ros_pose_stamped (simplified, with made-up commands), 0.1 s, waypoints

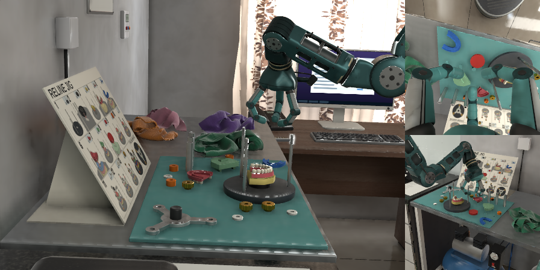R 404 -275 140, 4 -5 -100, 60 80 -2, 36, tips 0 -26 137, 22 13 137, -23 13 136. Base. Camera 984 862 400, -32 -92 -23, -95 32 3
pose: {position: {x: 0.4044, y: -0.2746, z: 0.1402}, orientation: {x: 0.318, y: 0.948, z: -0.019, w: 0.029}}
gripper: {position: 0.0359}
thumb: {thumb_x: 0.0000, thumb_y: -0.0263, thumb_z: 0.1369}
index: {index_x: 0.0224, index_y: 0.0129, index_z: 0.1366}
middle: {middle_x: -0.0231, middle_y: 0.0133, middle_z: 0.1363}
base: {forward: 0.0000, left: 0.0000, turn_left: 0.000}

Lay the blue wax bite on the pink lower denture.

pose: {position: {x: 0.3821, y: -0.3241, z: 0.0681}, orientation: {x: 0.372, y: 0.928, z: -0.007, w: 0.011}}
gripper: {position: 0.0358}
index: {index_x: 0.0225, index_y: 0.0134, index_z: 0.1357}
middle: {middle_x: -0.0232, middle_y: 0.0133, middle_z: 0.1363}
